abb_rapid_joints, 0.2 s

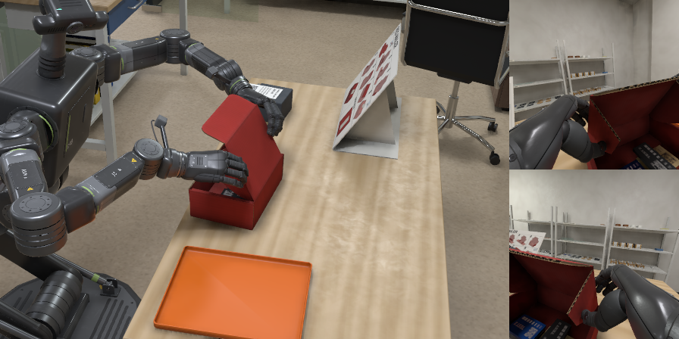R joints 106 62 -93 131 25 -48 110, 542 -120 146, 43 56 -71, 89 -12 44, 42, tips 16 19 125, 21 76 126, 4 75 126, -12 76 122, -28 78 109. L joints 95 58 -81 110 71 -21 53, 584 99 143, 20 -69 -70, -86 22 -46, 43, tips 15 -18 125, 21 -77 126, 4 -76 126, -13 -76 121, -27 -78 109. Torso joints 156. Base. Camera 757 -1479 1017, -10 84 -53, 99 14 4
T_ROB_R: MoveAbsJ [106.1,62.2,-93.4,131.1,24.6,-47.5,110.2], vmax, fine, tool0;
T_ROB_R: g_MoveTo 41.9;
T_ROB_R: Set_thumb [16.3,18.9,124.5];
T_ROB_R: Set_index [20.7,76.1,125.8];
T_ROB_R: Set_middle [4.4,75.5,125.7];
T_ROB_R: Set_ring [-12.5,76.3,121.7];
T_ROB_R: Set_little [-27.6,77.7,109.3];
T_ROB_L: MoveAbsJ [94.9,57.9,-81.1,109.9,70.6,-21.4,52.6], vmax, fine, tool0;
T_ROB_L: g_MoveTo 43.2;
T_ROB_L: Set_thumb [15.0,-18.2,124.5];
T_ROB_L: Set_index [21.2,-76.7,125.8];
T_ROB_L: Set_middle [4.0,-76.2,125.6];
T_ROB_L: Set_ring [-12.6,-75.9,121.3];
T_ROB_L: Set_little [-27.4,-77.9,109.1];
Set_torso [156.2];
Set_base [0.0,0.0,0.0];

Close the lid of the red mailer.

T_ROB_R: MoveAbsJ [96.7,63.0,-94.3,135.9,2.2,-51.7,120.9], vmax, fine, tool0;
T_ROB_R: g_MoveTo 42.1;
T_ROB_R: Set_thumb [16.3,17.9,124.5];
T_ROB_R: Set_index [21.7,75.1,124.8];
T_ROB_R: Set_middle [4.4,74.9,125.9];
T_ROB_R: Set_ring [-12.5,76.2,121.7];
T_ROB_R: Set_little [-27.6,78.3,109.5];
T_ROB_L: MoveAbsJ [81.1,60.0,-72.7,114.5,47.9,-17.0,67.0], vmax, fine, tool0;
T_ROB_L: g_MoveTo 41.4;
T_ROB_L: Set_thumb [15.1,-18.3,124.9];
T_ROB_L: Set_index [20.7,-74.6,124.9];
T_ROB_L: Set_middle [3.9,-75.1,125.4];
T_ROB_L: Set_ring [-12.6,-75.2,121.2];
T_ROB_L: Set_little [-26.8,-77.2,109.0];
Set_base [-0.1,0.0,0.0];
